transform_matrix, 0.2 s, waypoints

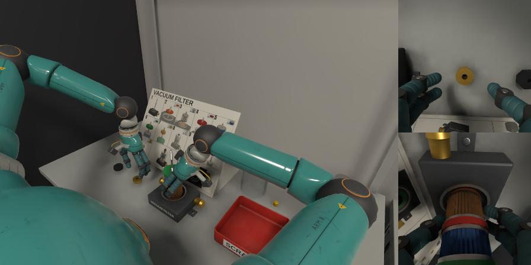R 413 61 82, 3 50 -86, -100 5 0, 50, tips 0 -35 146, 12 34 147, -12 32 147. L 425 239 61, -1 0 -100, 14 99 0, 63, tips 0 41 145, 12 -40 147, -12 -40 146. Base. Camera 0 -261 563, 76 43 -50, 49 -87 0
right matrix: -0.040 -0.999 0.028 0.413 -0.864 0.048 0.502 0.061 -0.502 -0.004 -0.865 0.082; gripper: 0.050; thumb: 0.000 -0.035 0.146; index: 0.012 0.034 0.147; middle: -0.012 0.032 0.147
left matrix: -0.990 0.140 -0.012 0.425 0.140 0.990 -0.001 0.239 0.011 -0.002 -1.000 0.061; gripper: 0.063; thumb: 0.000 0.041 0.145; index: 0.012 -0.040 0.147; middle: -0.012 -0.040 0.146
base: 0.000 0.000 0.000

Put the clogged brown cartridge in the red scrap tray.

right matrix: -0.040 -0.999 0.028 0.413 -0.864 0.048 0.502 0.061 -0.502 -0.004 -0.865 0.083; gripper: 0.035; thumb: 0.000 -0.028 0.145; index: 0.012 0.028 0.146; middle: -0.012 0.026 0.146
left matrix: -0.990 0.140 -0.012 0.425 0.140 0.990 0.000 0.239 0.012 -0.002 -1.000 0.061; gripper: 0.064; middle: -0.012 -0.041 0.146
